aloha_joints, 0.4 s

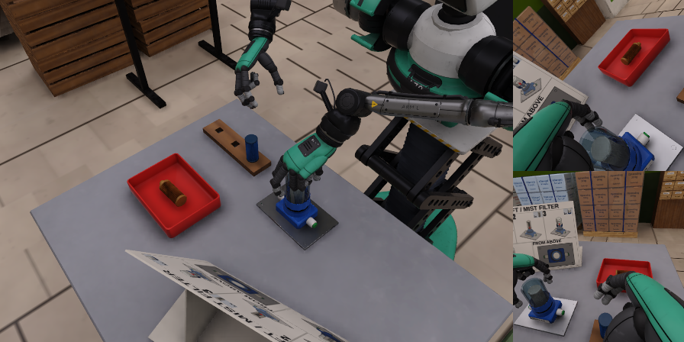R joints 89 91 -66 131 -82 47 -125, 452 -186 193, 0 64 -77, 100 0 0, 65, tips 15 7 124, 24 86 125, 6 87 125, -9 40 66, -21 39 60. L joints 134 31 -118 112 77 -56 74, 518 21 118, -1 -1 -100, -97 23 0, 73, tips 15 -2 124, 24 -91 126, 6 -90 126, -10 -41 66, -21 -39 59. Torso joints 204. Base. Camera 904 468 809, -36 -57 -74, -82 57 -5
[2.332, 0.540, -2.061, 1.955, 1.344, -0.970, 1.290, 0.76, 0.015, -0.002, 0.124, 0.024, -0.091, 0.126, 0.006, -0.090, 0.126, -0.010, -0.041, 0.066, -0.021, -0.039, 0.059, 1.550, 1.586, -1.155, 2.292, -1.435, 0.821, -2.175, 0.67, 0.015, 0.007, 0.124, 0.024, 0.086, 0.125, 0.006, 0.087, 0.125, -0.009, 0.040, 0.066, -0.021, 0.039, 0.060, 0.204, 0.000, 0.000, 0.000]

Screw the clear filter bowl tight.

[2.329, 0.260, -2.050, 1.778, 1.474, -1.419, 1.997, 0.76, 0.015, -0.002, 0.124, 0.024, -0.091, 0.125, 0.006, -0.090, 0.126, -0.010, -0.041, 0.066, -0.022, -0.039, 0.060, 1.546, 1.586, -1.159, 2.293, -1.441, 0.815, -2.174, 0.68, 0.015, 0.006, 0.124, 0.024, 0.086, 0.125, 0.006, 0.087, 0.125, -0.010, 0.040, 0.065, -0.021, 0.039, 0.060, 0.205, 0.000, 0.000, 0.000]
